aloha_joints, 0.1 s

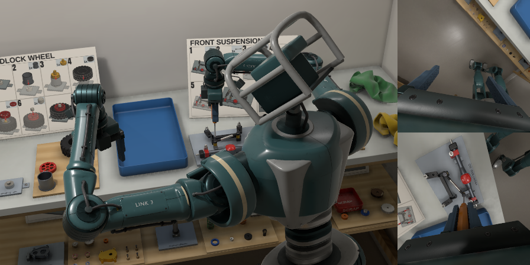R joints 88 32 -81 89 -91 98 4, 501 -138 156, -1 0 -100, -79 61 1, 20. L joints 128 77 -96 112 111 -115 39, 338 372 308, 0 0 -100, 0 -100 0, 110. Torso joints 405. Base. Camera -733 849 1213, 65 -49 -58, -61 -79 -3
[2.236, 1.352, -1.673, 1.963, 1.935, -2.012, 0.688, 1.00, 1.540, 0.559, -1.419, 1.555, -1.590, 1.706, 0.075, 0.18, 0.405, 0.000, 0.000, 0.000]

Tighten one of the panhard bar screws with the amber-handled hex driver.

[2.235, 1.351, -1.674, 1.962, 1.935, -2.012, 0.687, 1.00, 1.534, 0.556, -1.414, 1.556, -1.601, 1.707, 0.576, 0.14, 0.404, 0.000, 0.000, 0.000]
